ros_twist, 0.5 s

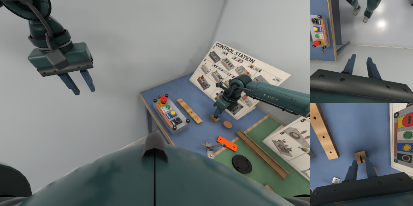R 464 -347 919, 0 0 -100, 49 -87 0, 24. L 362 216 1194, 0 0 -100, -34 94 0, 33. Base. Head 0 50. Camera 106 0 1431, 64 0 -77, 0 -100 0

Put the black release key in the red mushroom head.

right_twist: {linear: {x: 0.000, y: 0.000, z: -0.043}, angular: {x: 0.00, y: 0.00, z: 0.00}}
right_gripper: {position: 0.024}
left_twist: {linear: {x: 0.000, y: 0.000, z: 0.000}, angular: {x: 0.00, y: 0.00, z: 0.00}}
left_gripper: {position: 0.034}
cmd_vel: {linear: {x: 0.000, y: 0.000}, angular: {z: 0.000}}
head: {pan: 0.00, tilt: 0.00}
